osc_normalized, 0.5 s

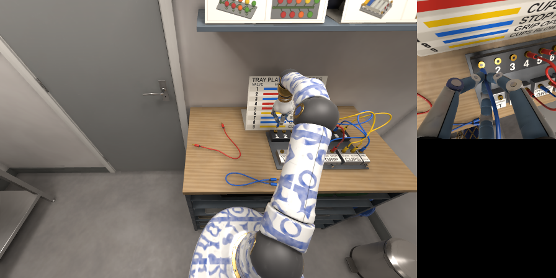R 648 -222 129, 4 -20 -98, -63 -77 13, 4, tips 0 -12 149, 8 4 148, -8 4 148. Base. Head 0 50. Camera 17 151 736, 64 0 -77, 0 -100 0

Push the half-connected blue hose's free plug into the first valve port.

[0.009, -0.008, -0.076, 0.000, 0.000, 0.000, 1.00, 0.000, 0.000, 0.000, 0.000, 0.000, 0.000, 0.000, 0.000, 0.000, 0.000, 0.000, 0.000, 0.000, 0.000]
